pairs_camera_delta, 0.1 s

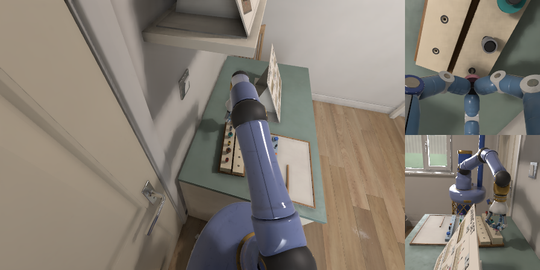R 159 -84 925, 0 60 80, -95 -25 19, 7, tips 0 -12 132, 10 5 132, -11 6 132. Base. Camera 782, 0 -60 -80

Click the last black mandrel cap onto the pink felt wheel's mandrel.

position x=+0 y=+4 z=+4 grip=-7 thumb thumb_x=+0 thumb_y=+2 thumb_z=-1 index index_x=-2 index_y=-1 index_z=-1 middle middle_x=+2 middle_y=-1 middle_z=-1
